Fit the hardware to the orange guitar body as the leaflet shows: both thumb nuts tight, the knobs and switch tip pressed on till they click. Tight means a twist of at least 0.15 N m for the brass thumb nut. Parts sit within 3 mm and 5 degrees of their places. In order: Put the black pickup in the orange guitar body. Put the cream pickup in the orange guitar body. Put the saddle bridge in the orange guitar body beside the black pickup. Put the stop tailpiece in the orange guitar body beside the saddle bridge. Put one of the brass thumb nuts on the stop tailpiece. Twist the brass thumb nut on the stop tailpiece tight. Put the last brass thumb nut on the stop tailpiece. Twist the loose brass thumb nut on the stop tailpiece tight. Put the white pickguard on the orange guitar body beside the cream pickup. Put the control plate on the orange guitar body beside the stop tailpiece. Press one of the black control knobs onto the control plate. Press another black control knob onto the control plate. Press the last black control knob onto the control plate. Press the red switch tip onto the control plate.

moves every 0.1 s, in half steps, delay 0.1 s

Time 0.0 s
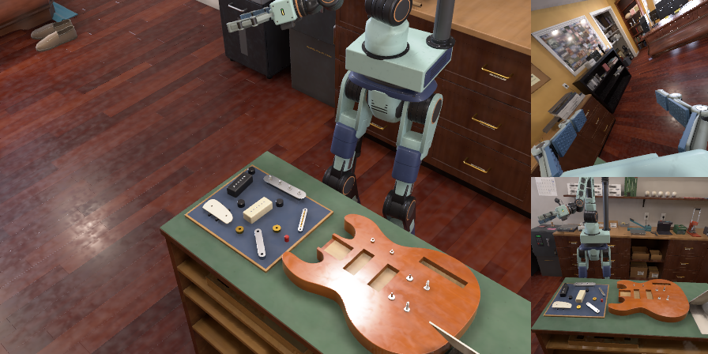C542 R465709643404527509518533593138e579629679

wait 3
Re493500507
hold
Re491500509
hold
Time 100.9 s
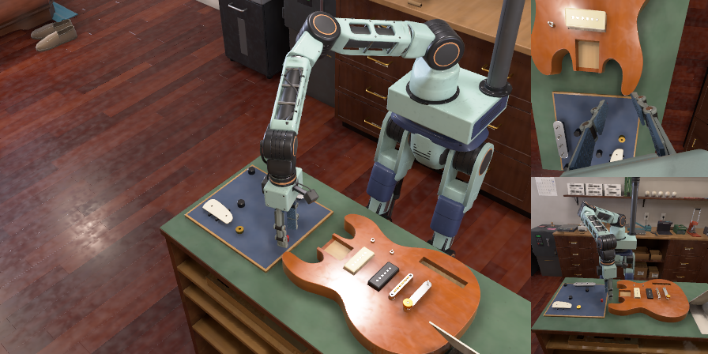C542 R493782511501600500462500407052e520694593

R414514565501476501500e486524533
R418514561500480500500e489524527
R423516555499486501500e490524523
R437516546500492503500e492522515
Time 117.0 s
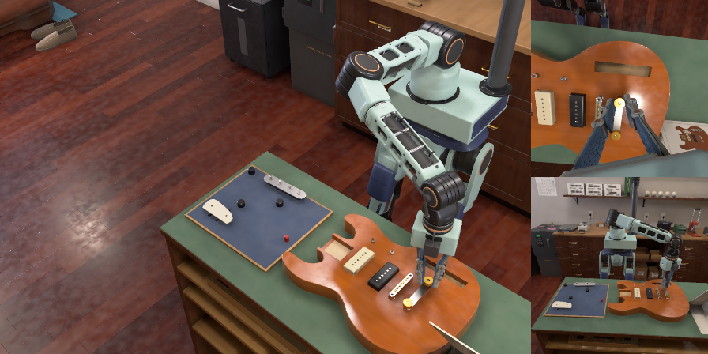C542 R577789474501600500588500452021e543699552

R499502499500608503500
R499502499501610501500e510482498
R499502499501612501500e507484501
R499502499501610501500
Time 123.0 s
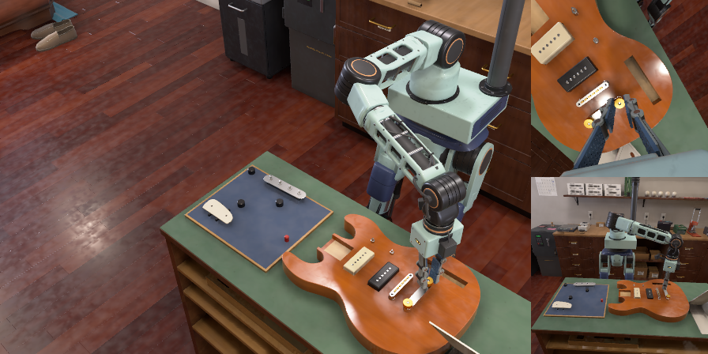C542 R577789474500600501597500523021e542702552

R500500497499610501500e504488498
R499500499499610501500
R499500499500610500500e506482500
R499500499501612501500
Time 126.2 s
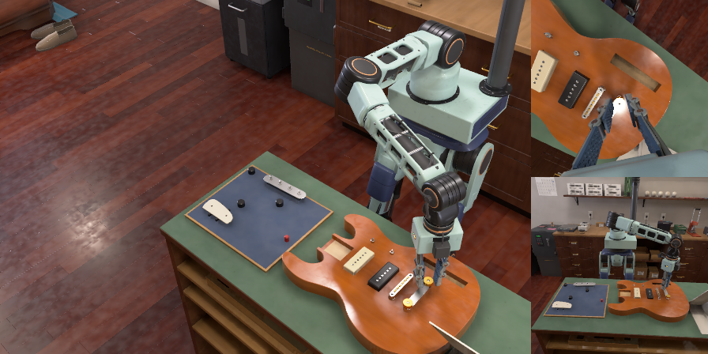C542 R577789474500600500598500518029e541703553

R500500500499390499500e494518500
R500500500500390500500
R500500500500390500500e499512499
R500500500500388500500
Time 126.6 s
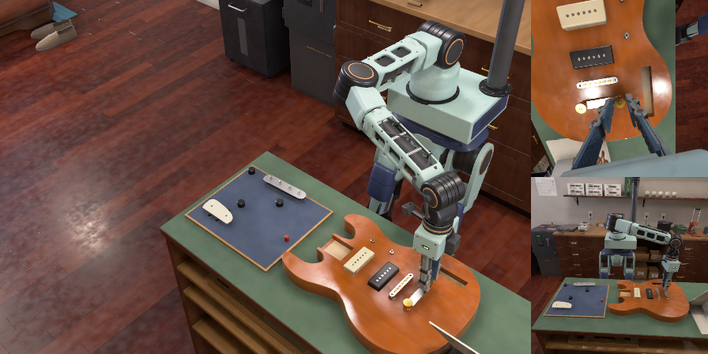C542 R577789474500600500553500585029e540706553

R500500500500390500500e499514499
R501500499499392499500
R500500500499392499500e496512502
R499500501500390500500
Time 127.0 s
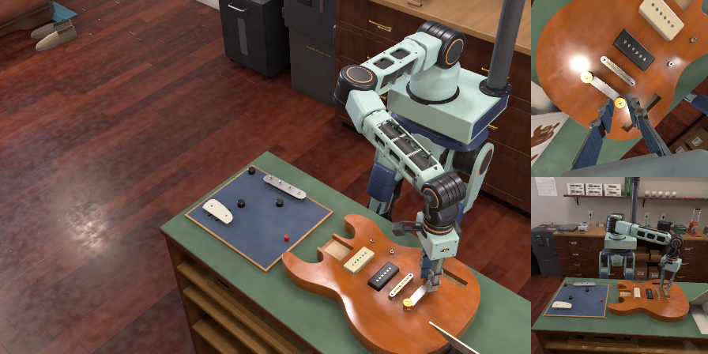C542 R577789474500600500472500596029e540708553

R500500500500390500500e499510501
R501500499499390499500
R500500500499390499500e497512500
R500500500500394500500
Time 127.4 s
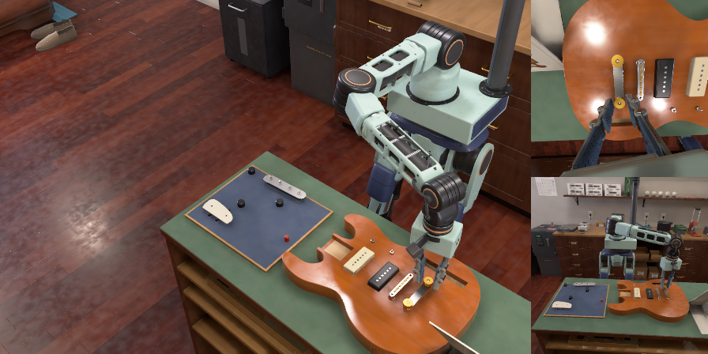C542 R577789474500600500410500543029e540711553

R500502500500414500500
R500500500499442499482e497504503
R501498501500490500500
R500500500500538500500e499500501
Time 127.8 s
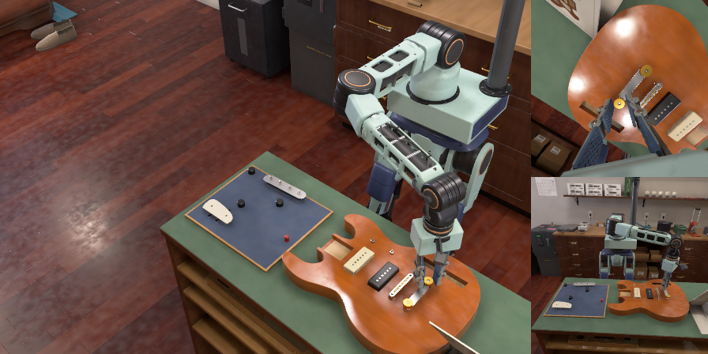C542 R577789474500600500402500480029e539712553

R500500500500576500500
R499500499500600500500e500494500
R499500499501608501500e503498497
R499500499501610501500
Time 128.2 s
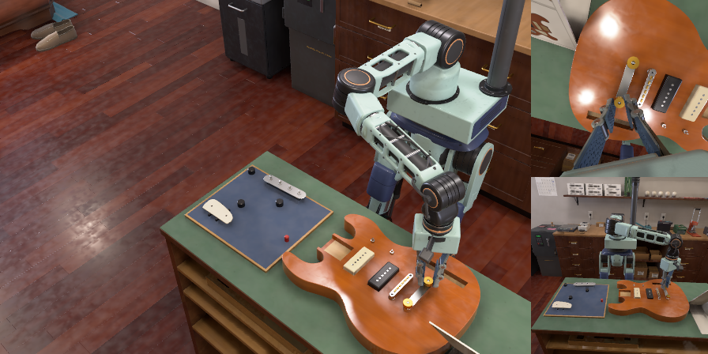C542 R577789474501600500404500529021e539711553

R499500499500610503500e501488501
R499500499500610503500
R499500499501610501500e501492501
R499500499501610501500
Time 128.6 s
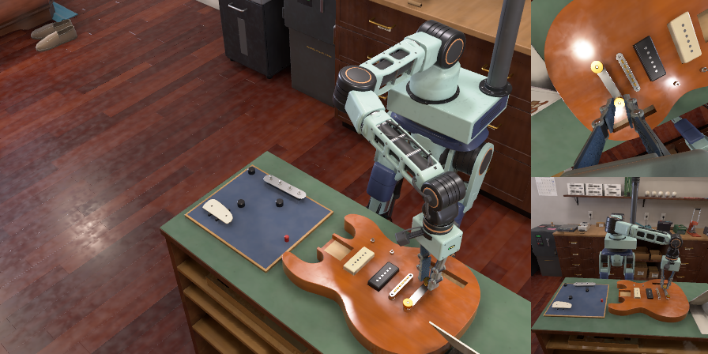C542 R577789474500600500458500591021e540709553

R499500499501612501500e504490498
R499500499501610501500
R499500499501610501500e503490500
R499500499501610501500
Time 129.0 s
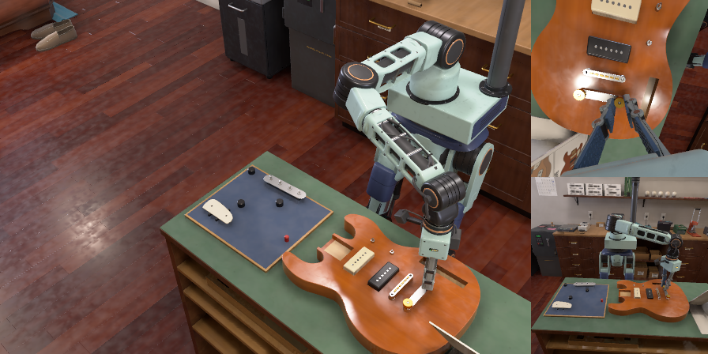C542 R577789474500600500539500592021e540706553

R499500499500610500500e503488500
R499500499500610500500e501490501
R499500499501610501500
R499500499501612501500e506488497
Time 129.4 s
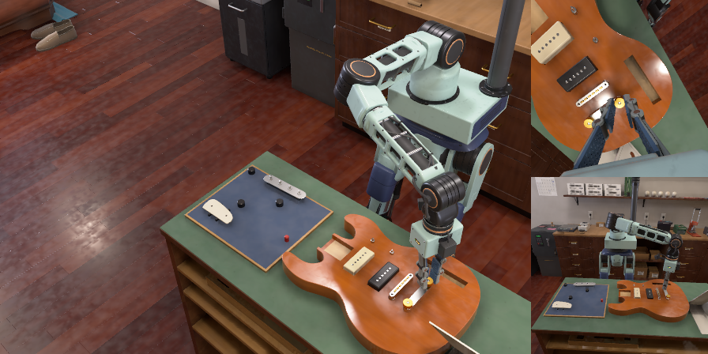C542 R577789474500600500594500533021e541704553

R499500499500610503500
R499500499499610501500e504482501
R499500499500608503500
R499500499501612501500e507484498
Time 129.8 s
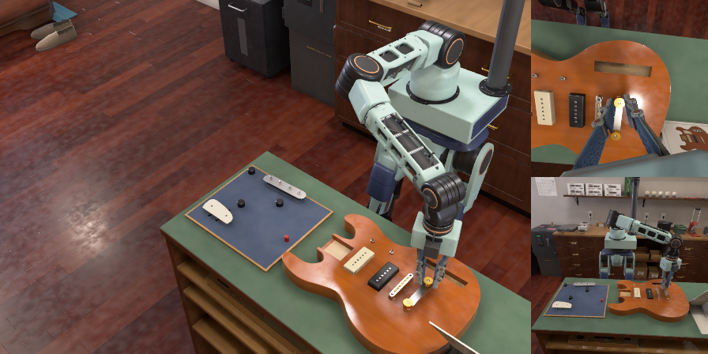C542 R577789474500600500588500452021e542701553

R499500499501610501500
R499500499499610501500e507482498
R500500500500610503500
R499500499501612501500e511478499
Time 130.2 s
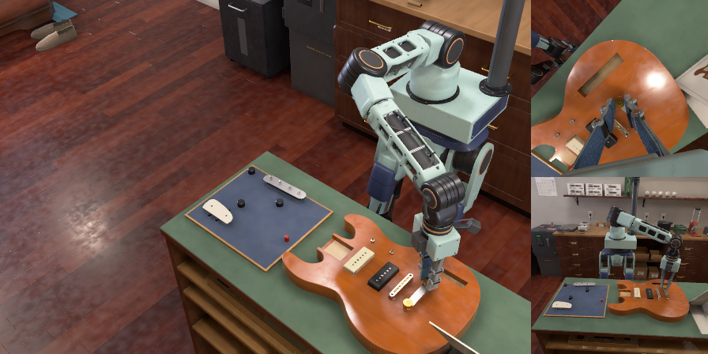C542 R577789474500600500523500403021e544697552

R499500499500612500500e510482498
R499500499500606503500
R499500499500586503500e510484498
R499500499500562500500
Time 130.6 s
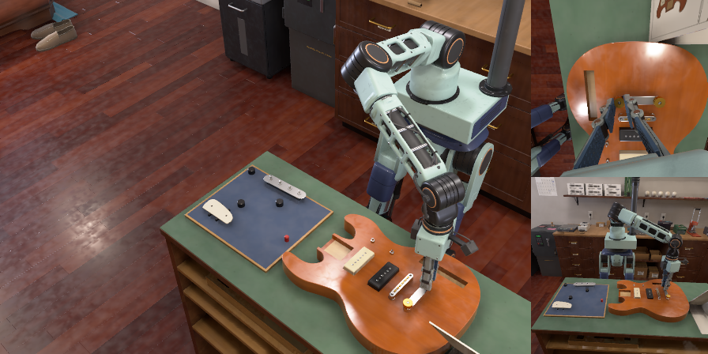C542 R577789474500600500444500417021e547692552

R499500499500534500500
hold
hold
R499500499499476501515
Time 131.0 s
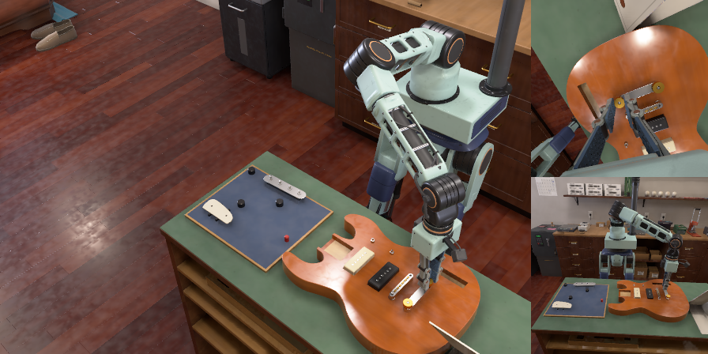C542 R577789474500600501422501438021e547691551

R499500499499448501508
R500500500499422499500e486520504
R501500501500402497500
R499500501500392500500e487522502
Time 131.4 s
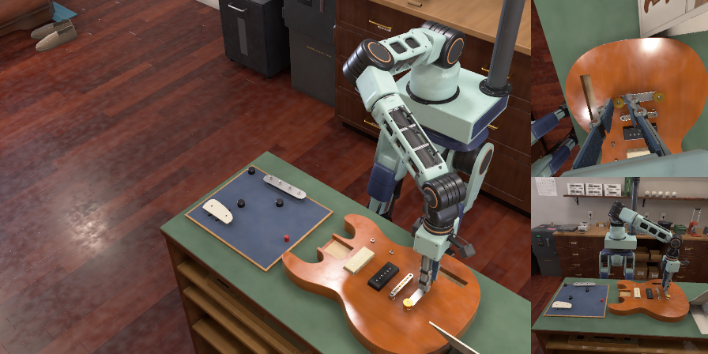C542 R577789474500600500448500415029e546692552

R500500500500390500500
R500502500500390500500e490522502
R500502500499392499500
R500500500499392499500e490520502
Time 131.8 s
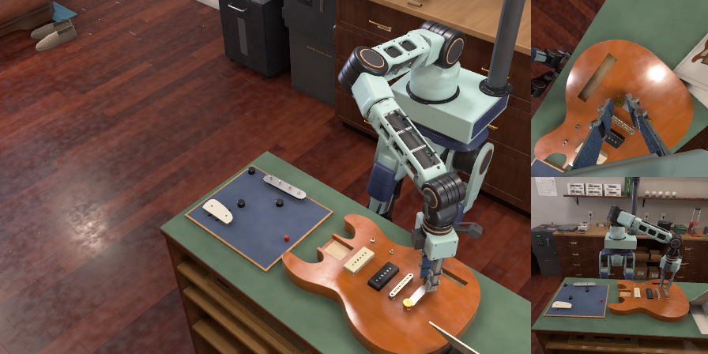C542 R577789474500600500528500404029e544697552

R501498499500392500500
R501502501500390500500e496516499
R501500501500390500500
R500500500500392500500e494520500
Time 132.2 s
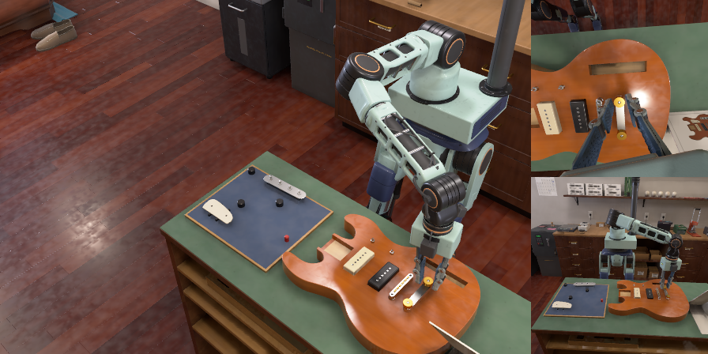C542 R577789474500600500590500456029e542701553

R501500499500390500500
R499500499500390500500e496514502
R500500500499390499500
R499500501500392500500e494514503
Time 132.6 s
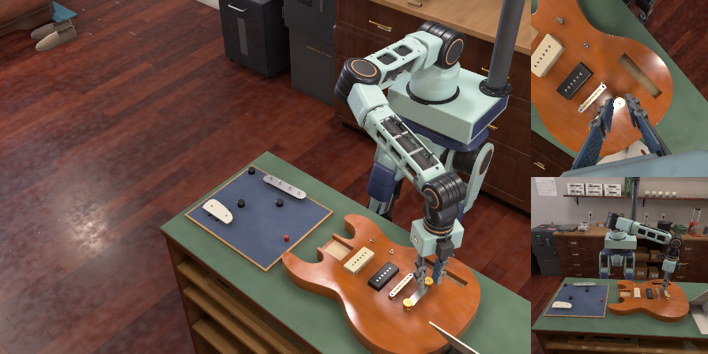C542 R577789474500600500593500537029e541704553

R499500501500392500500
R501500499500390500500e497514500
R501500499500390500500
R500502500500390500500e497514500
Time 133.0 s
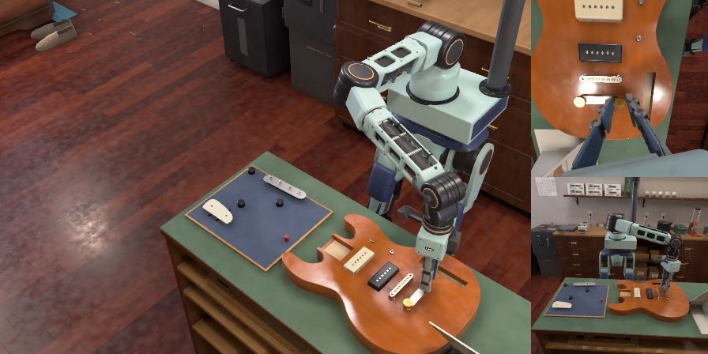C542 R577789474500600500536500593029e540707553

R500500500499392499500
R500500500499390499500e496512502
R500500500500390500500
R500500500500390500500e500512497
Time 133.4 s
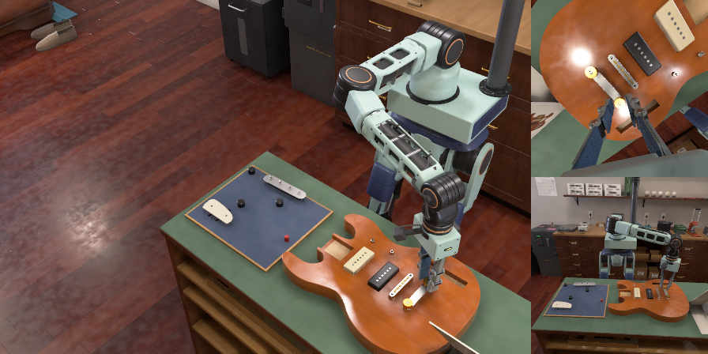C542 R577789474500600500455500590029e540709553

R500500500500390500500
R500500500499390499500e497508503
R500500500499396499500
R500500500500414500500e497508503
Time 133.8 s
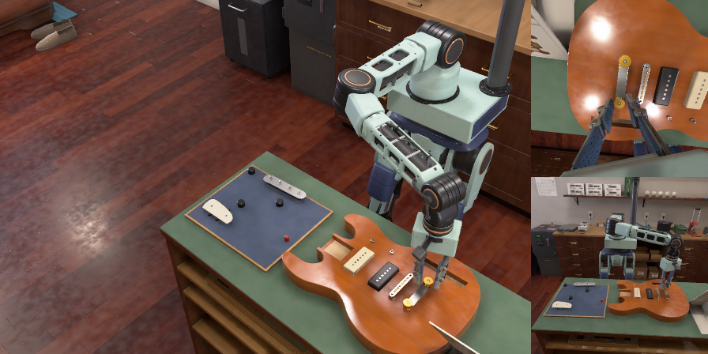C542 R577789474500600500402500517029e539711553

R500500500500442500482
R500502500500492500500
R500500500500538500500
R499500499500574500500e500498500
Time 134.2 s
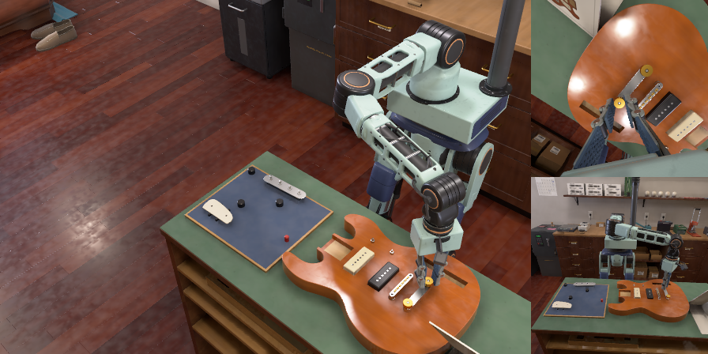C542 R577789474500600500401500487022e539712553

R500500500500598500500
R500500500501608501500e503496497
R500500500501612501500
R500500500501610501500e501492501
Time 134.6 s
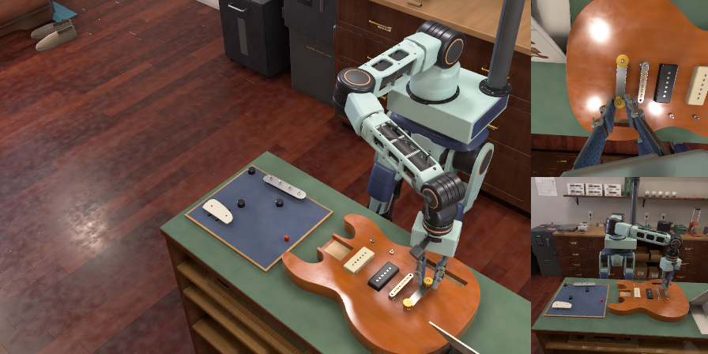C542 R577789474500600500414500551021e539711553

R500500500501610501500
R500500500501610501500e501490501
R500500500501610501500
R500500500501610501500e503490500
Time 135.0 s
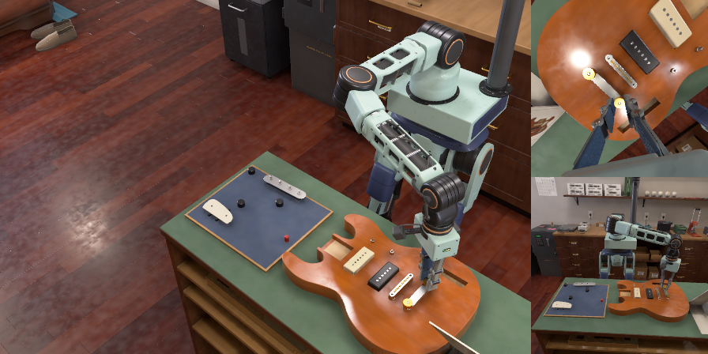C542 R577789474500600500491500600021e540708553

R500500500501608501500e504496496
R499500499501608501500
R499500499500608500500e504486498
R499500499500608500500e501490501
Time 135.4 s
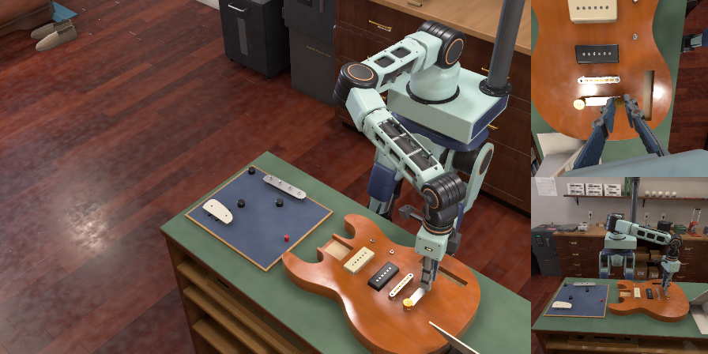C542 R577789474500600500559500580021e540706553

R499500499500610500500
R499500499501610501500e504490498
R499500499501612501500
R499500499500610500500e506486497
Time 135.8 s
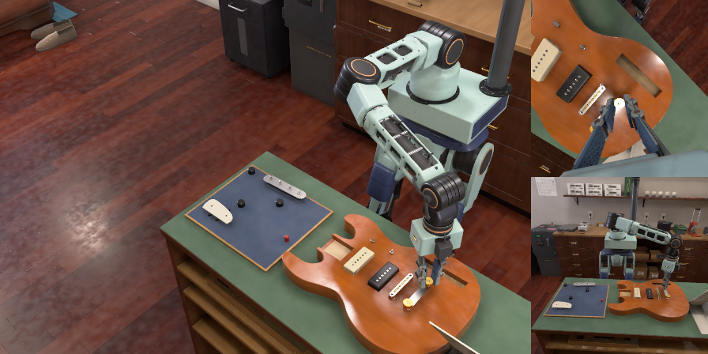C542 R577789474500600500599500511021e541704553

R499500499499610501500
R499500499500608503500e506484500
R499500499501610501500
R499500499500610500500e507484498
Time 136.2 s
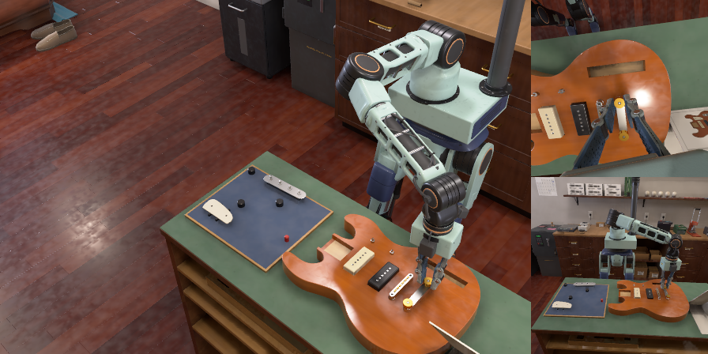C542 R577789474500600500575500434021e542700552

R499500499499610501500
R499500499500608503500e510482498
R499500499501608501500
R499500499500610500500e510480498
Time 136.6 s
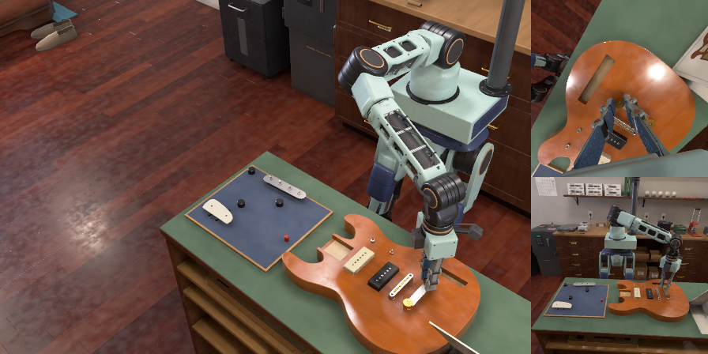C542 R577789474500600500492500400021e545695552

R499500499500606500500
R499500499501588501500e510484498
R499500499501558501500
R499500499500512500500
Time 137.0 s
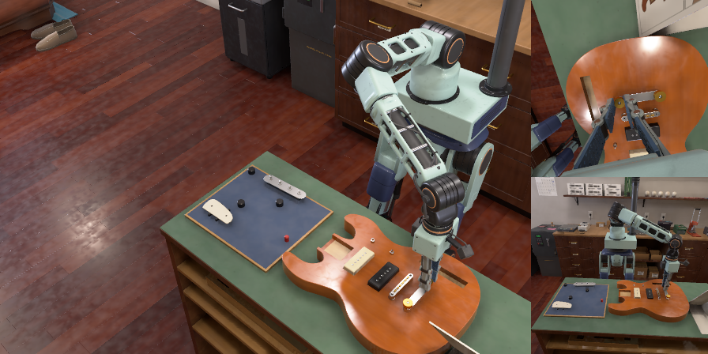C542 R577789474501600500432501426021e546692552

R499500499499468501514
R499500499499432501508e490516502
R500500500500408500500
R500500503501400499500e489524501
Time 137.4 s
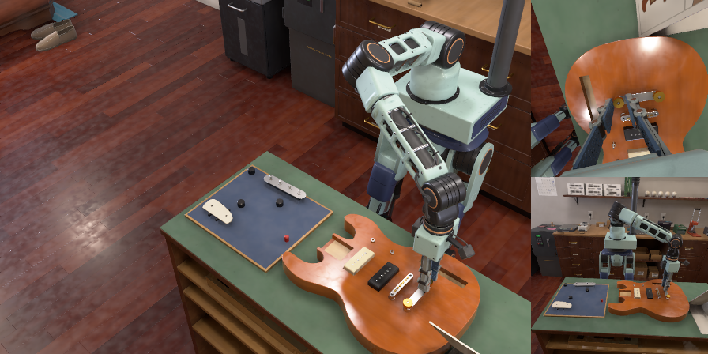C542 R577789474500600500445500416032e546693552

R501500501499400499500
R500500500499402499500
R500500500500402500500e492520500
R501502499500400500500
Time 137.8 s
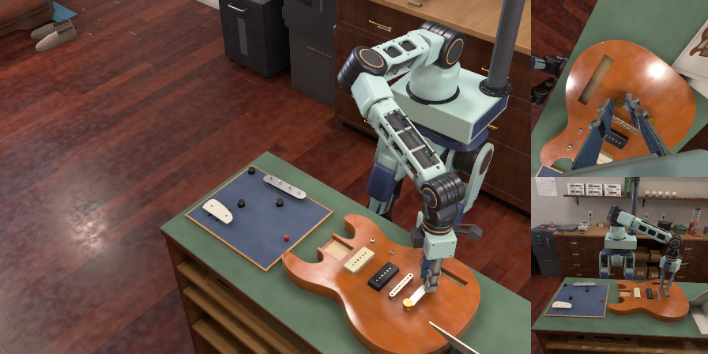C542 R577789474500600500518500402029e544696552

R500502500500400500500e492518503
R500500500500400500500
R500500500500400500500e494518500
R500500500500402500500
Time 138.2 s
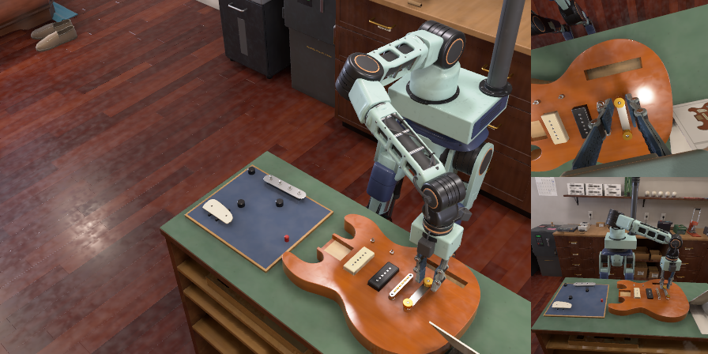C542 R577789474500600500581500441029e542700552

R500500500500402500500e496512502
R500500500500400500500
R500502500501402499500e494516503
R500500500500422500500
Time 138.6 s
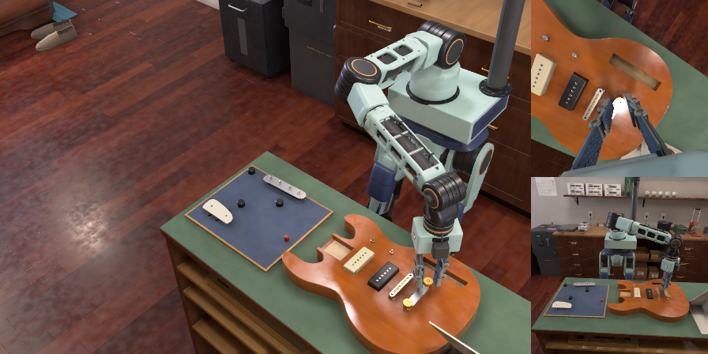C542 R577789474500600500599500513029e541703553

R500500500500444500500
R500500500500470500500
R500500500
hold
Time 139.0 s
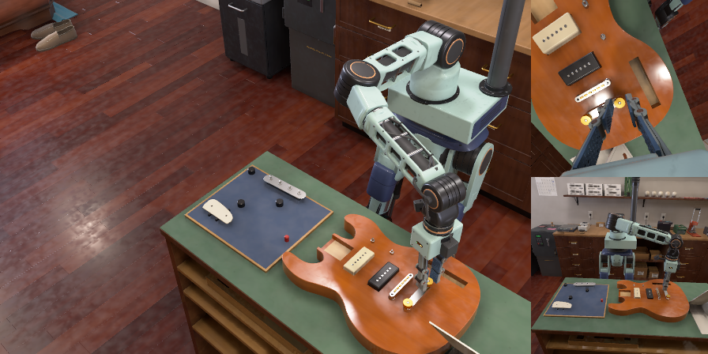C542 R577789474500600500584500554029e541705553

R500500500500500500500
R500500500
R500500500500504500482
R500500500500518500500e499502501
R500500500500534500500
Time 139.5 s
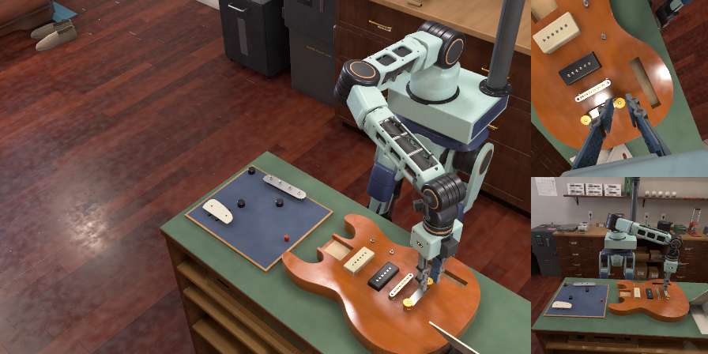C542 R577789474500600500585500552025e541705553

R499500499500556500500e501498499
R499500499500572500500
R500500500500580500500
R500500500501580501500e504492498
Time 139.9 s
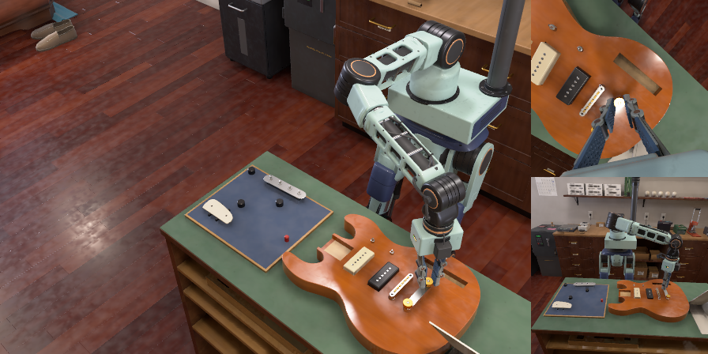C542 R577789474500600500600500502021e541703553

R500500500501580501500
R500500500500576500500
R500500500500558500500e500492503
R500500500500490500500
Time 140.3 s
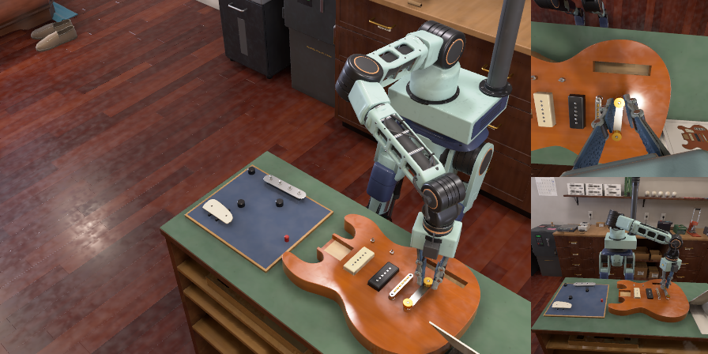C542 R577790474500600500589500454021e542701552

R500500500500470500500
hold
hold
hold
R500500500500520500500
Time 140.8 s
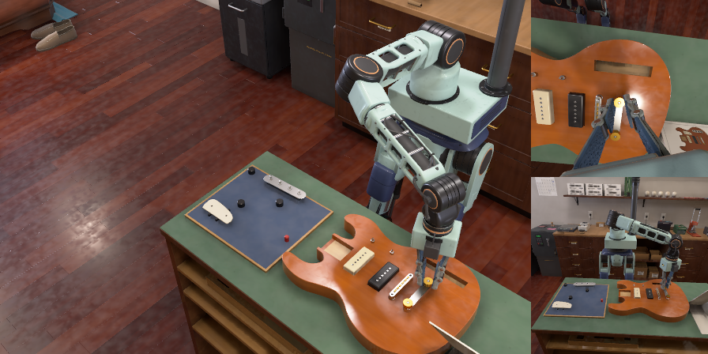C542 R577790474500600500593500462021e542701552

R500500500500540500500
R500500500500550500500e503492500
R500500500501554501500
R500500500500492500500
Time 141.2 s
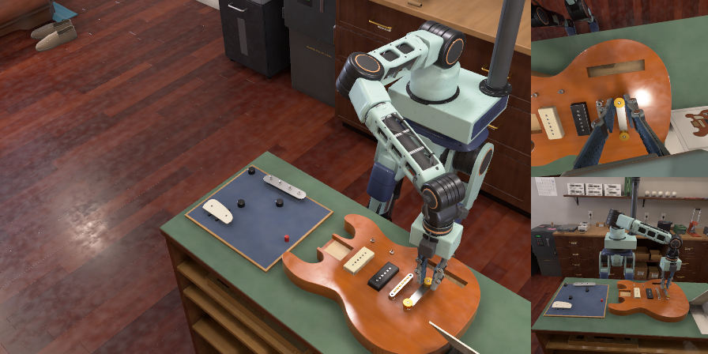C542 R577790474500600500578500437021e542700552

hold
hold
R500500500500500500500
hold
R500500500500500500515
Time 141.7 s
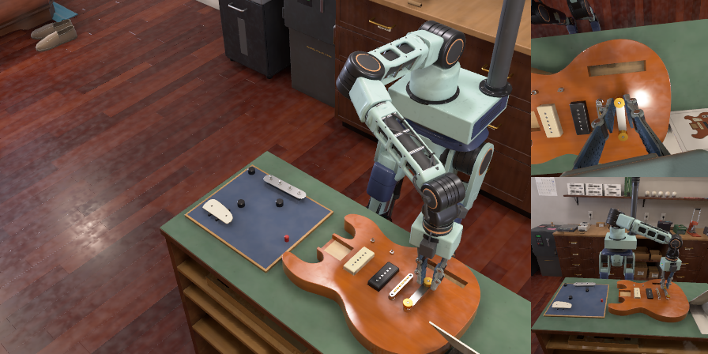C542 R577790474500600500583500444021e543699552

R500500500500500500505
R500500500500500500506
hold
hold
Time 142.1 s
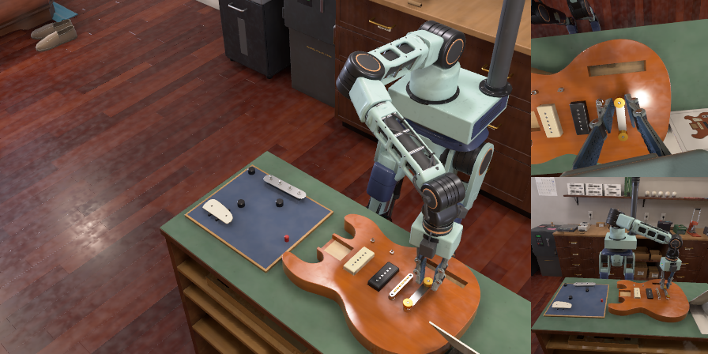C542 R577790474500600500583500444028e543699552

hold
R500500500500500500470
hold
hold
hold
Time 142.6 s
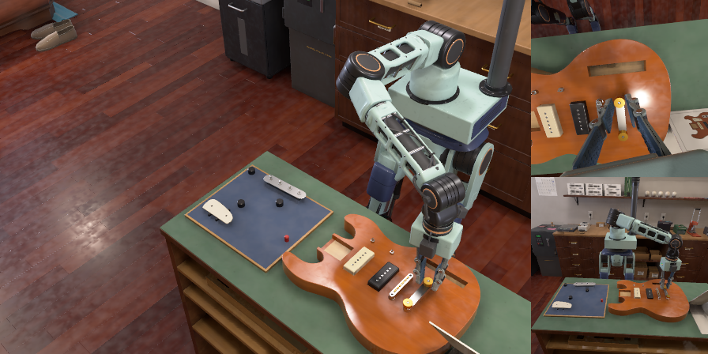C542 R577790474500600500583500444022e543699552

hold
hold
R500500500500508500500
R500500500500522500500e499500501
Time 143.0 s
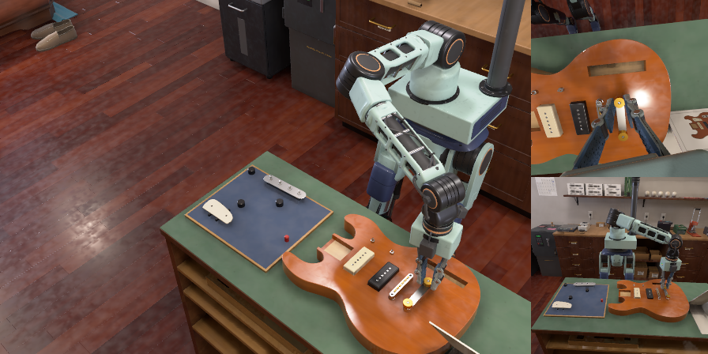C542 R577790474500600500582500443021e543699552

R500500500500534500500
R500500500500538500500
R500500500500532500500
R500500500500522500500
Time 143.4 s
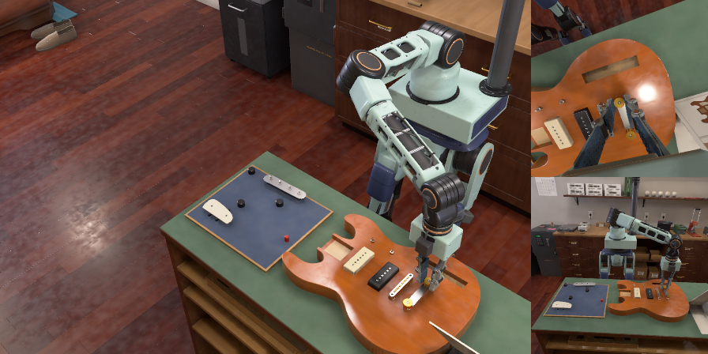C542 R577790474500600500566500425021e543698552

R500500500500514500500e499506499
R500500500500512500500
R500500500500512500500
R500500500500514500500
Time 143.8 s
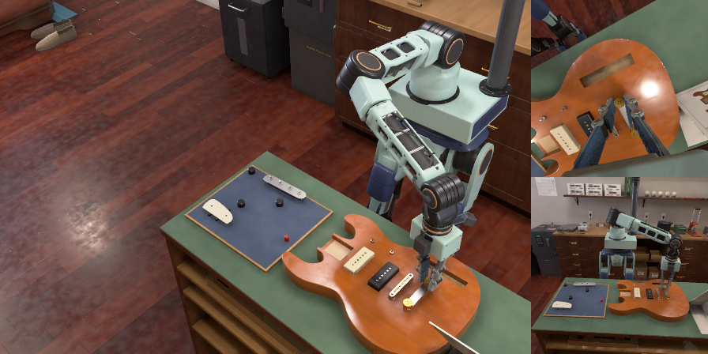C542 R577790474500600500557500418021e543698552

R500500500500518500500
R500500500500526500500
R500500500500530500500
R500500500500524500500
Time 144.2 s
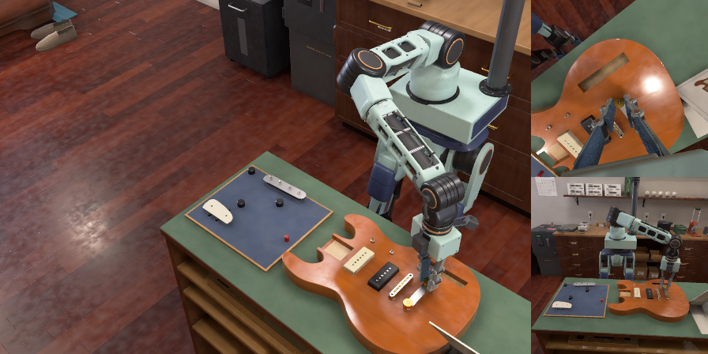C542 R577790474500600500544500410021e543697552

R501500499500516500500
R501500499500512500500
R500500500500512500500
R500500500500512500500
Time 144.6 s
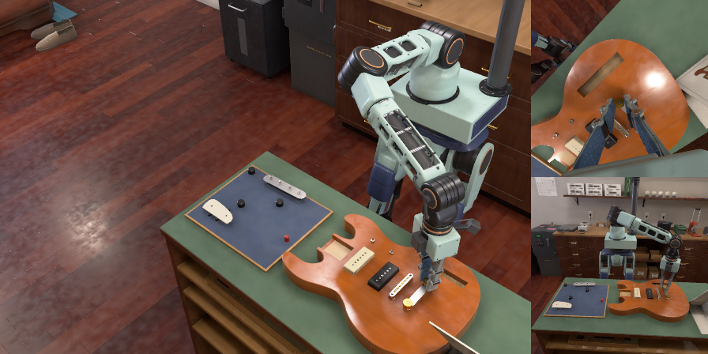C542 R577790474500600500531500405021e544696552

R500500500500518500500e500504497
R500500500500528500500
R500500500500530500500
R500500500500496500500
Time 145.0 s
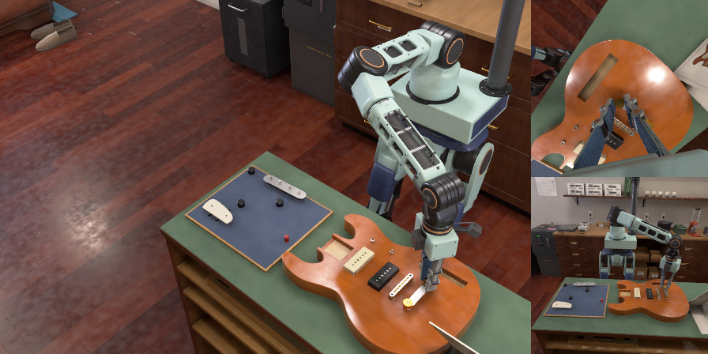C542 R577790474500600500517500401021e544696552

hold
hold
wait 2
R500500500500500500515
R500500500500500500505
